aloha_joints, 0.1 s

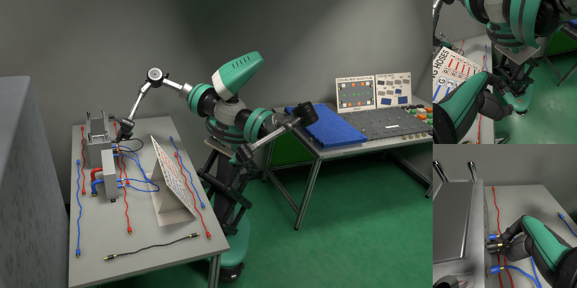R joints -43 120 18 101 -100 86 11, 411 -527 979, 35 -35 -87, -84 -52 -14, 2, tips 11 32 124, 25 49 125, 6 50 126, -10 43 56, -22 42 51. L joints -2 132 0 117 -20 88 94, 255 290 1143, -35 20 -91, 32 94 9, 29, tips 15 -25 124, 24 -69 125, 7 -68 125, -10 -40 66, -21 -39 60. Torso joints 321. Base. Camera 1307 916 2093, -65 -51 -56, -65 76 8
[-0.037, 2.298, 0.001, 2.050, -0.352, 1.535, 1.645, 0.30, 0.015, -0.025, 0.124, 0.024, -0.069, 0.125, 0.007, -0.068, 0.125, -0.010, -0.040, 0.066, -0.021, -0.039, 0.060, -0.744, 2.091, 0.310, 1.756, -1.748, 1.498, 0.194, 0.02, 0.011, 0.032, 0.124, 0.025, 0.049, 0.125, 0.006, 0.050, 0.126, -0.010, 0.043, 0.056, -0.022, 0.042, 0.051, 0.321, 0.000, 0.000, 0.000]

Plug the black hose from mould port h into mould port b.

[-0.032, 2.296, -0.003, 2.052, -0.353, 1.536, 1.645, 0.30, 0.015, -0.025, 0.124, 0.024, -0.069, 0.125, 0.007, -0.069, 0.125, -0.010, -0.040, 0.066, -0.021, -0.040, 0.059, -0.737, 2.088, 0.306, 1.767, -1.747, 1.504, 0.196, 0.00, 0.016, 0.038, 0.122, 0.024, 0.052, 0.125, 0.006, 0.054, 0.124, -0.010, 0.042, 0.059, -0.022, 0.040, 0.054, 0.321, 0.000, 0.000, 0.000]
